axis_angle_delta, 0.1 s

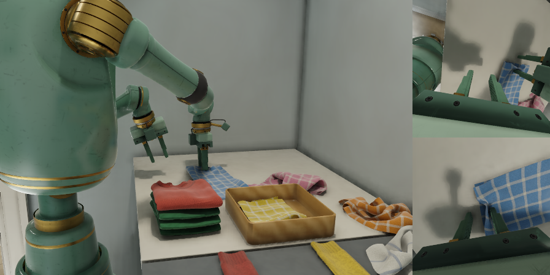R 502 36 818, 1 -7 -100, -38 -93 6, 40. L 344 68 870, 33 -3 -94, 86 -39 32, 36. Base. Camera -233 -977 1222, 58 78 -24, 81 -59 1

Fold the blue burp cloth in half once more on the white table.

right position: -0.1 -0.3 0.4; rotation: -0.06 0.72 0.69 0.7
left position: 0.0 0.0 0.0
base: 0.0 0.0 0.0
